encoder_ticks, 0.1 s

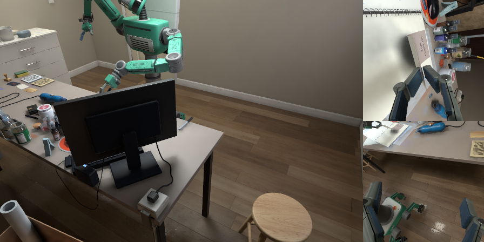R joints 153 8 -77 131 63 -89 51, 269 -495 1023, 58 52 -62, 34 -85 -40, 116. L joints 79 45 89 106 27 60 -15, 661 226 865, 82 -7 -57, 57 -5 82, 3. Torso joints 232. Base. Camera 1350 1443 1542, -64 -53 -56, -63 78 -2
3783,2143,1175,3536,2765,1038,2626,116,2947,2556,3066,3253,2359,2726,1873,3,232,0,0,2048

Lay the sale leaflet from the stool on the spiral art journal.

3784,2141,1175,3535,2765,1037,2628,116,2914,2574,3053,3290,2308,2733,1910,0,231,0,0,2048
